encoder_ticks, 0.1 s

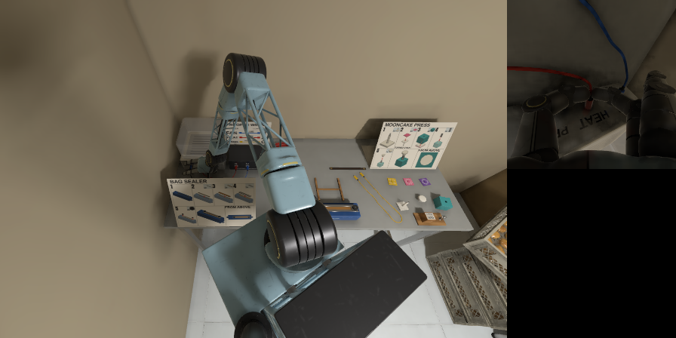R joints 17 72 20 107 -11 -21 -66, 732 88 38, 43 28 -86, 36 82 45, 0, tips 0 -14 157, 30 103 173, 0 9 160, -30 100 174. Torso joints 809. Base. Head -32 57. Camera 0 167 1097, 46 -28 -84, -52 -85 0
2236,2872,2270,3268,1928,1810,1297,0,0,-14,157,30,103,173,0,9,160,-30,100,174,809,0,0,2048,1689,2700

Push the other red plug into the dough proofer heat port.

2235,2872,2270,3269,1930,1808,1296,16,0,-22,158,30,125,156,0,20,161,-30,116,164,809,0,0,2048,1689,2700
